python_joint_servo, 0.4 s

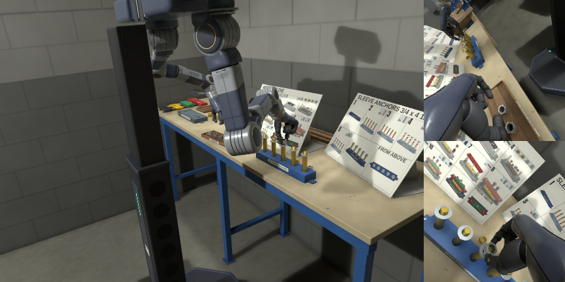R joints 64 15 -99 99 -3 -63 29, 442 -71 128, 0 1 -100, 98 18 0, 9, tips 15 30 125, 16 64 126, 6 45 63, -10 43 56, -22 42 51. L joints 77 61 -105 63 107 -74 -110, 383 371 102, 0 0 -100, 0 100 0, 19, tips 17 -23 107, 17 -71 108, 6 -43 74, -10 -40 66, -21 -39 59. Torso joints 809. Base. Camera -357 -979 595, 43 83 -35, 87 -48 -8
right.servo_j([1.118, 0.256, -1.721, 1.732, -0.044, -1.104, 0.511])
right.gripper.move(0.009)
right.move_thumb(0.015, 0.030, 0.125)
right.move_index(0.016, 0.064, 0.126)
right.move_middle(0.006, 0.045, 0.063)
right.move_ring(-0.010, 0.043, 0.056)
right.move_little(-0.022, 0.042, 0.051)
left.servo_j([1.345, 1.067, -1.828, 1.093, 1.874, -1.284, -1.916])
left.gripper.move(0.019)
left.move_thumb(0.017, -0.023, 0.107)
left.move_index(0.017, -0.071, 0.108)
left.move_middle(0.006, -0.043, 0.074)
left.move_ring(-0.010, -0.040, 0.066)
left.move_little(-0.021, -0.039, 0.059)
torso.move(0.809)
base.move(0.000, 0.000, 0.000)

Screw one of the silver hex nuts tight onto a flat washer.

right.servo_j([0.814, 0.145, -1.459, 1.696, -0.343, -1.273, 0.875])
right.gripper.move(0.000)
right.move_thumb(0.015, 0.031, 0.125)
right.move_index(0.016, 0.063, 0.126)
right.move_little(-0.022, 0.042, 0.050)
left.servo_j([1.346, 1.068, -1.829, 1.098, 1.873, -1.283, -1.912])
left.move_index(0.016, -0.071, 0.107)
left.move_middle(0.006, -0.043, 0.073)
left.move_ring(-0.010, -0.040, 0.065)
